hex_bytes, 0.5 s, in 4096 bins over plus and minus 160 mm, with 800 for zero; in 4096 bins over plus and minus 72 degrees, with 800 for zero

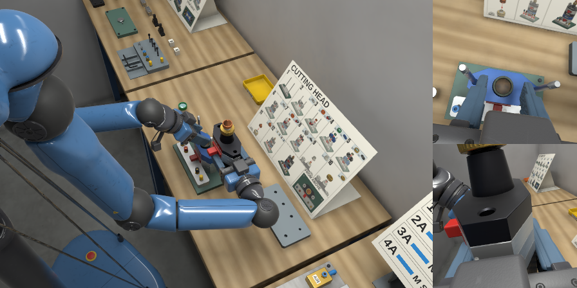R 24 878 667, -43 2 90, 90 0 43, 60. L -47 951 779, 58 77 28, 43 0 -90, 46. Base. Camera 1105, 0 79 62, 100 0 0

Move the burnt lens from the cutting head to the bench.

80A7F67FC8008008007687D18028B580080080083D800800800
